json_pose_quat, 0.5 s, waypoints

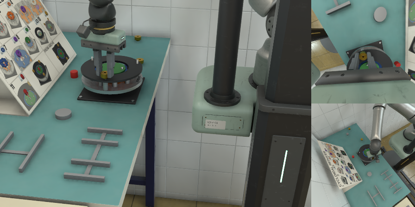R 44 470 95, 0 0 -100, 23 97 0, 23. Camera -1028 182 614, 86 12 -49, 14 -99 1
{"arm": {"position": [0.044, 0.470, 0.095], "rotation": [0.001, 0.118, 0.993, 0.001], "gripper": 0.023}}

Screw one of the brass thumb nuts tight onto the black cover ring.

{"arm": {"position": [0.044, 0.470, 0.094], "rotation": [0.003, 0.619, 0.786, -0.003], "gripper": 0.000}}
